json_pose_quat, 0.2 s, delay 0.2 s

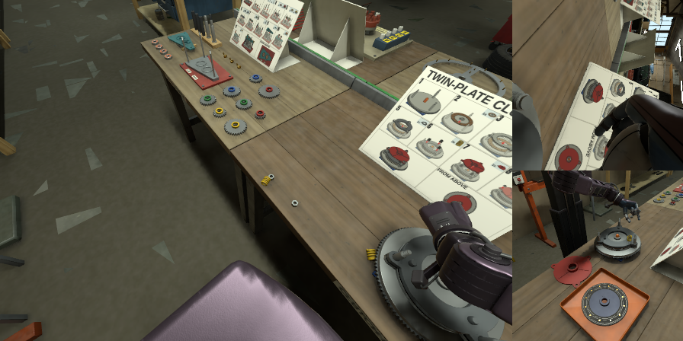R 505 -80 998, 64 -39 -67, 52 86 0, 28, tips 12 11 104, 13 67 106, 5 36 62, -8 34 55, -18 33 50. Base. Head 50 55. Camera 98 53 1429, 37 44 -82, 77 -64 0
{"arm": {"position": [0.505, -0.080, 0.998], "rotation": [0.393, 0.244, 0.880, -0.112], "gripper": 0.028, "thumb": [0.012, 0.011, 0.104], "index": [0.013, 0.067, 0.106], "middle": [0.005, 0.036, 0.062], "ring": [-0.008, 0.034, 0.055], "little": [-0.018, 0.033, 0.050]}, "base": [0.000, 0.000, 0.000], "head": [0.872, 0.958]}

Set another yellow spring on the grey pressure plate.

{"arm": {"position": [0.495, -0.029, 0.995], "rotation": [0.410, 0.142, 0.899, -0.063], "gripper": 0.029, "thumb": [0.013, 0.011, 0.104], "index": [0.013, 0.068, 0.106]}}
